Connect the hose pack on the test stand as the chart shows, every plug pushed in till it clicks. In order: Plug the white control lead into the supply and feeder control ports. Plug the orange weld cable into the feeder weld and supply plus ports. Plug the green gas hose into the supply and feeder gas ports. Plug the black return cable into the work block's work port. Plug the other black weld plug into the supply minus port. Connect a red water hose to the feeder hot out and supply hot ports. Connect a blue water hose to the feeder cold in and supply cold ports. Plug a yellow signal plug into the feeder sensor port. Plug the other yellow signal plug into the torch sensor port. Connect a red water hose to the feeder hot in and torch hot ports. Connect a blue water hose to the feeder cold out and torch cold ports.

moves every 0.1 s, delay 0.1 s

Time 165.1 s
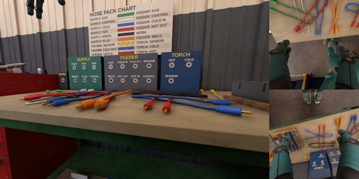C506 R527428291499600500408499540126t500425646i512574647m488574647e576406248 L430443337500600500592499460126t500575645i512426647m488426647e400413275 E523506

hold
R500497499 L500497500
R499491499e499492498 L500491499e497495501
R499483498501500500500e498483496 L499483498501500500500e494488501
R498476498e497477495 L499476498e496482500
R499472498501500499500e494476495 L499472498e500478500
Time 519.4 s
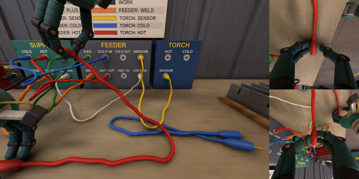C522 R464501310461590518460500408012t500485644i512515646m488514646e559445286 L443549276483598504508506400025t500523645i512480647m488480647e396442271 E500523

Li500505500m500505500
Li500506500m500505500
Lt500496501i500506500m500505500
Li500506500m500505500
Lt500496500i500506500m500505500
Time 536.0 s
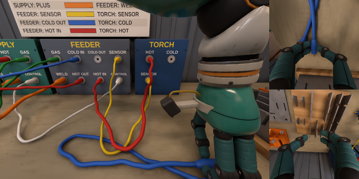C522 R611494289497598520401500484033t500474645i512525647m488525647e636445207 L534548277511599492508507599012t500514643i512484645m488484645e457464287 E500523

L500506500t500501501i500501500m500500501
Lt500484494i500512496m500512496
Lt500474486i500521491m500521491
Lt500471483i500524489m500523489
Lt500471483i500524489m500523489
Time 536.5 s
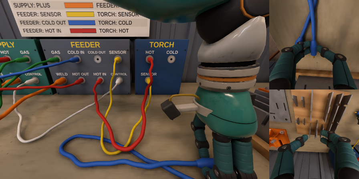C522 R611494289497598520401500484033t500474645i512525647m488525647e636445207 L534549278511599492508507599012t500514643i512484645m488485646e458465287 E500523

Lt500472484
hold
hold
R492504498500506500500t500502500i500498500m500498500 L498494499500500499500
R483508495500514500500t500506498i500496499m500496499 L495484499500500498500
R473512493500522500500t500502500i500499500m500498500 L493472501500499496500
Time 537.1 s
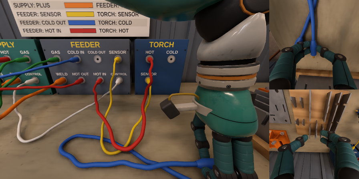C522 R609495288498598520400500491032t500475645i512524647m488524647e636445207 L534548277512599492508508599011t500513643i512484645m488485645e457465287 E500523

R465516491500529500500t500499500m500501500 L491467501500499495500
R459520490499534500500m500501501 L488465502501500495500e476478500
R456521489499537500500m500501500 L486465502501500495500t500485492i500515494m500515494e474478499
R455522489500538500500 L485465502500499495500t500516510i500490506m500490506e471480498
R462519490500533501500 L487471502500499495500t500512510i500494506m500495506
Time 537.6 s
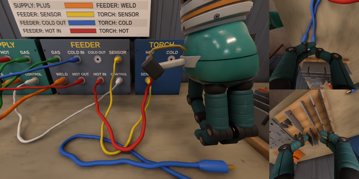C522 R589504283510598517412501547030t500476645i512523646m488523647e635443217 L528530278521598493507505600000t500498637i512496641m488496642e445455288 E500523

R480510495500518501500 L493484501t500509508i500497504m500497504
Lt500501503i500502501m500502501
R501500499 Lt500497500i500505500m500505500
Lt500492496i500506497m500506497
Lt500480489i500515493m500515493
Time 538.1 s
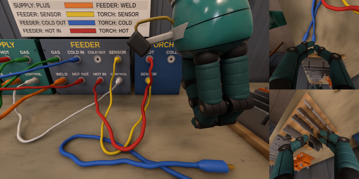C522 R581508281513598515425500566031t500475645i512523646m488523646e632443228 L525524279524597493507505600000t500506645i512494646m488494646e438451287 E500523

Lt500472481i500522487m500522487
L502503499t500479486i500516491m500517491
L506508498501500501500t500499497i500500498m500500498
L508511498502500502500t500520503i500483502m500483502
L509512498502500502500t500525503i500479502m500478502
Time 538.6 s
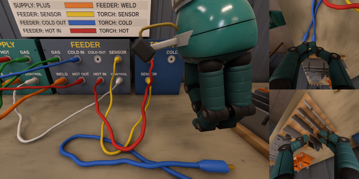C522 R581508281513598515425500566031t500475645i512523646m488523646e633443228 L527526278523597494507504600000t500502642i512496644m488496644e440452288 E500523

L509512498501500502500i500481503
L508512498501500502500m500489501
L508512497502500502500
L509512498502500502500t500501500i500499500m500499500
L509512498
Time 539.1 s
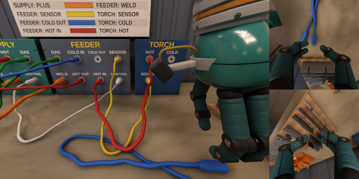C522 R581508281513598515425500566031t500475645i512523646m488523646e633443228 L531533277520598497507502600032t500525645i512476647m488476647e448454288 E500523

L508512497501500502500
L505509498
hold
hold
L500501500i500501500m500501500
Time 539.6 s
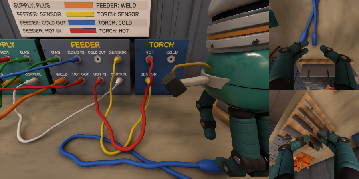C522 R581508281513598515425500566031t500475645i512523646m488523646e633443228 L534537276517598498507501600032t500525645i512477647m488476647e453457287 E500523

L501509501498499502500t500498500i500502500m500502500
L502517501496498504500t500490497i500508498m500508498
L502522501496499504500t500498500i500502500m500502500e511513499
L502523501497500503500t500490497i500509498m500508498e510513499
L502521501t500503502i500498501m500498501e508513499
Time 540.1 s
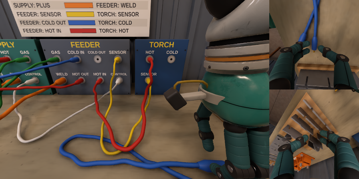C522 R581508281513598515425500566031t500475645i512523646m488523646e633443228 L535544277513599494505506600022t500520644i512481646m488480646e456461287 E500523

L502518500
L502509500
L500505499
Lt500498501i500504500m500504500
hold
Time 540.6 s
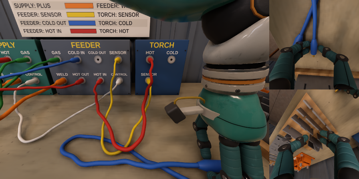C522 R581508281513598515425500566031t500475645i512523646m488523646e633443228 L536549277512599493505506600021t500519644i512481646m488479646e459465287 E500523

Lm500505500
Lt500497501i500504500m500505500
Lt500497501i500499500m500505500
Lt500501500m500505500
Lt500495498i500505498m500505498
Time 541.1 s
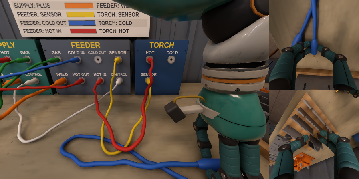C522 R581508281513598515425500566031t500475645i512523646m488523646e633443228 L536549277512599494505506600016t500517645i512483647m488485647e459465287 E500523

L500505498499500500500t500482492i500516494m500514494
Lt500471485i500525490m500522489
Lt500469482i500524489m500524488
Li500524489
L500504498t500470483
hold
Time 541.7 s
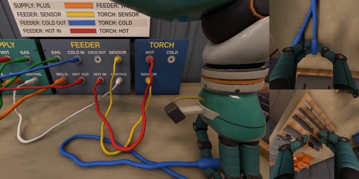C522 R581508281513598515425500566031t500475645i512523646m488523646e633443228 L536549277512599493505506600012t500515644i512486645m488487646e459465287 E500523

hold
L498495498500500499500
L496485498500500498500
L493472501500500496500
L490466501500500496500
L487462502500500495500e474477501
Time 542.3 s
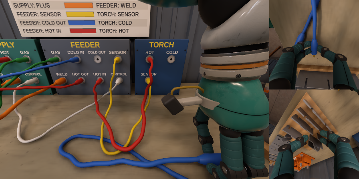C522 R581508281513598515425500566031t500475645i512523646m488523646e632443228 L534543277515599493505506600012t500515644i512485646m488487646e454462288 E500523

R499501500500501500500 L484460502500500494500e469476500
R493504498500506500500 L482459503501499494500e465478498
R486507496500512500500 L480459503501499494500e464480495
R477512493500520500500 L477460504501500494500e461482493
R470517491499526500500 L475462504500500493500e459484491
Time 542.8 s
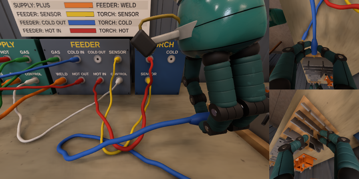C522 R578509280514598514431500572031t500475645i512523646m488523646e631442231 L526521278526596495504504600012t500515644i512485646m488487646e437450287 E500523

R462521490499532500500 L472464505500500493500
R457522489500538501500 L470464506501500494500
R454523487500540501500 L468467505501500494500
R454524486500541501500 L466469505501500494500
R454525486500541501500e458511544 L466472505501500494500
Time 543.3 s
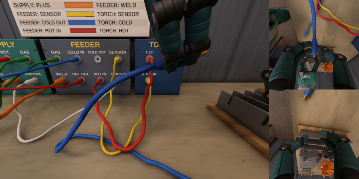C522 R558520274518598503485500599031t500475645i512523646m488523646e617445258 L511501281538592497504501600012t500515644i512485646m488487646e414443280 E500523

R455525487501539501500e457512538 L469474505501500495500
R459523488501531501500e461513531 L475480504500500496500
R465520490500522501500 L483486502500500497500
R474515493500513501500 L491493501
R483511495500507501500
